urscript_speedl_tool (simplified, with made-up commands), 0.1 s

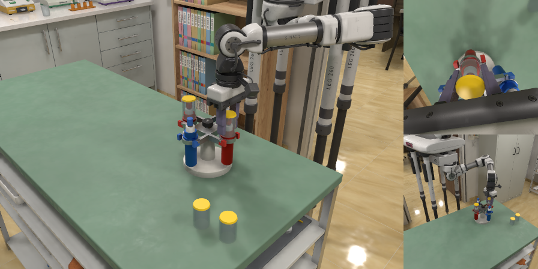R 65 462 845, 0 100 0, -68 0 -74, 38. Base. Camera 608, 0 50 87, 100 0 0

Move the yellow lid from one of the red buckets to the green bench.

speedl(in_tool([0.003, -0.030, -0.020, -0.63, -0.03, 0.01]), a=5)
rq_move(255)
set_base([0.000, 0.000, 0.00])
